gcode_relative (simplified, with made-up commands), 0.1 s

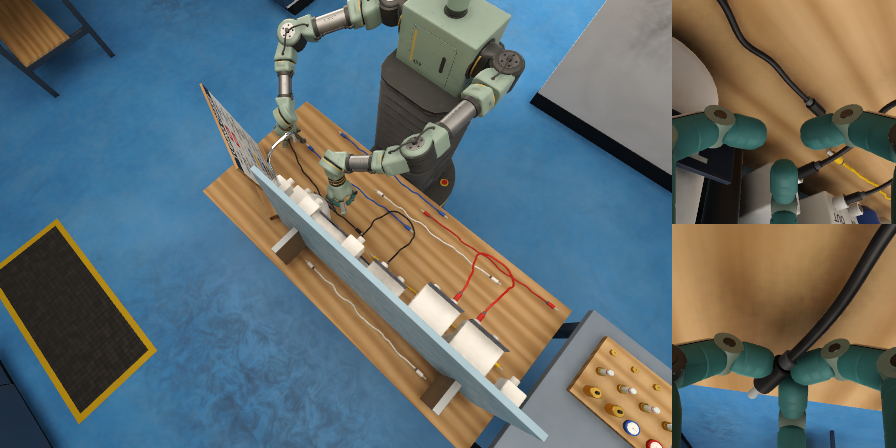R 498 -390 24, -5 -29 -96, 93 -37 7, 9, tips 0 -15 132, 9 8 130, -5 9 130. L 588 57 106, 12 28 -95, -98 17 -7, 24, tips 0 20 133, 18 -10 133, -17 -10 133. Base. Camera 909 418 1301, -20 -26 -94, -70 71 -5

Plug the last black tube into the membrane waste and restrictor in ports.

T1 G91 G1 X-0.1 Y-0.1 Z2.1 A0.0 B0.0 C0.0 S0.0
